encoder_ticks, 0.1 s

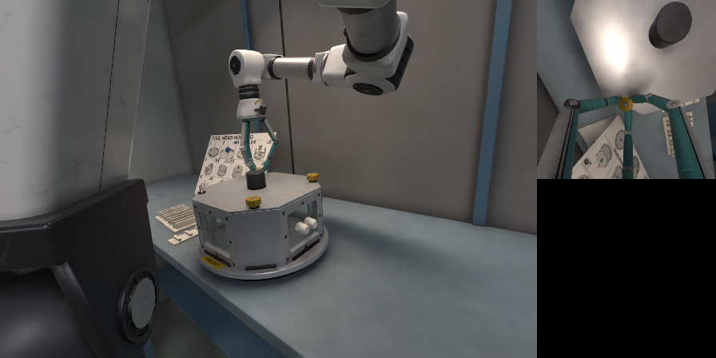R joints 70 33 -62 80 -111 102 135, 591 -134 178, 0 0 -100, 7 100 0, 23, tips 0 -20 199, 17 7 199, -10 11 199. Torso joints 423. Base. Camera -143 -169 328, 97 1 -25, -2 -99 -10
2843,2422,1342,2961,790,3212,3584,23,0,-20,199,17,7,199,-10,11,199,423,0,0,2048

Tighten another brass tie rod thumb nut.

2842,2422,1344,2961,789,3215,3604,8,0,3,191,-20,-5,184,8,-18,186,423,0,0,2048
